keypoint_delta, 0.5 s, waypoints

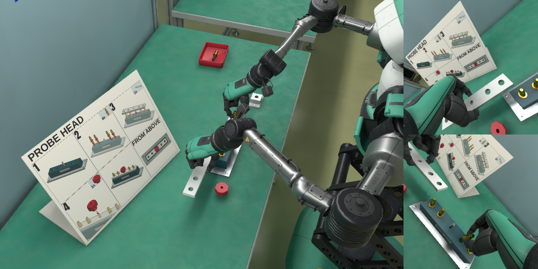R 109 943 1015, 3 100 -1, -100 3 5, 0, tips 15 36 124, 16 57 125, 7 45 63, -10 43 56, -22 42 51. L 2 927 787, 0 100 0, 94 0 -33, 17, tips 15 -24 124, 15 -67 125, 7 -45 63, -10 -43 56, -22 -42 51. Base. Camera 1036, 0 71 70, 100 0 0

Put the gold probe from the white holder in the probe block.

R500508500505501500496501500t502515495i503484494m500500500r500499500l501499501 L499500500488500505517500495t501479494i503520494m500500500r501501500l501501500 B500500500
